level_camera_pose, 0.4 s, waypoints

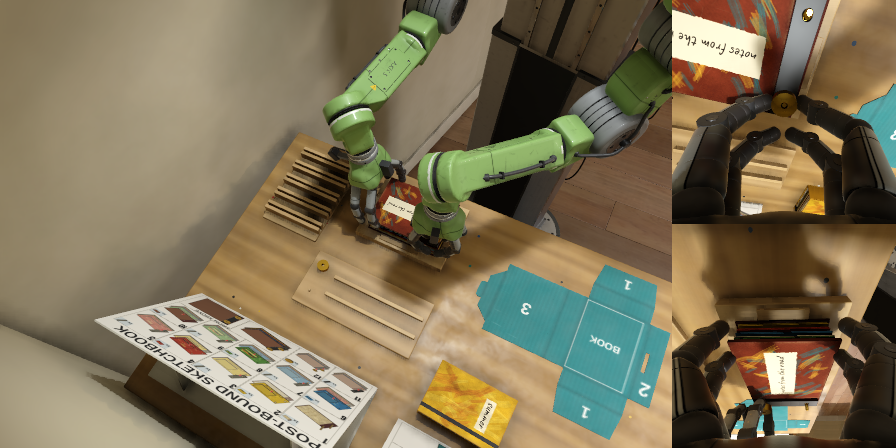R 9 964 548, 21 97 -12, 48 0 88, 107, tips 18 -61 147, 18 61 146, -18 62 147, -18 -62 146. L 110 950 430, 1 100 0, 96 -1 -28, 19, tips 19 17 147, 18 -18 147, -18 -11 144, -18 9 144. Base. Camera 1014, -8 89 45, 100 9 0
R502741387521597488548500588107t500500500i500500500m500500500r500500500 L528738358501600500596499472019t500500500i500500500m500500500r500500500 B500500500

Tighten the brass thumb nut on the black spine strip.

Ri500500499m500495501r500503500 L527738358500600500592500461004t500492498i500512496m500502499r500498499
